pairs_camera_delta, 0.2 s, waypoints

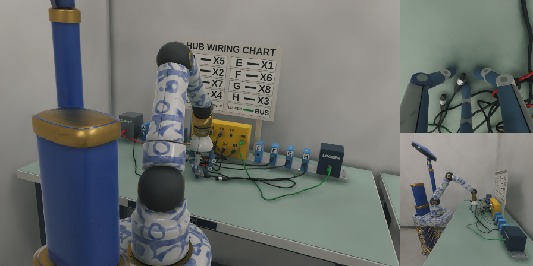R -1 145 1263, -4 94 33, 23 -31 92, 33, tips 0 -30 147, 19 11 146, -19 11 146. Base. Camera 545, 6 -95 -31

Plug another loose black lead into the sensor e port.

position x=+6 y=-9 z=-4 rotation rx=+0.4 ry=-2.8 rz=+3.8 grip=-2 thumb thumb_x=+0 thumb_y=+4 thumb_z=-1 index index_x=+0 index_y=+0 index_z=+0 middle middle_x=+0 middle_y=+0 middle_z=+0 | base forward=+0 left=+0 turn_left=+0.0
